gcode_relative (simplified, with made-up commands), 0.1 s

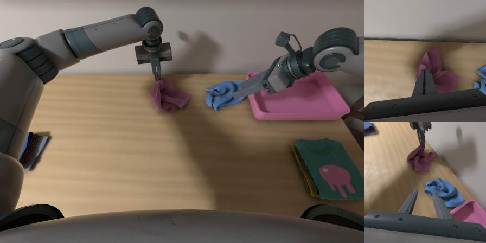R 533 -208 937, 32 48 -81, 81 -58 -2, 50. L 694 112 855, 19 4 -98, 19 -98 0, 3. Base. Head 0 57. Camera 126 -1 1360, 54 0 -84, 0 -100 0

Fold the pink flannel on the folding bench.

T2 G91 G1 X-2.5 Y0.1 Z7.9 A0.1 B-1.5 C0.8 S1.4
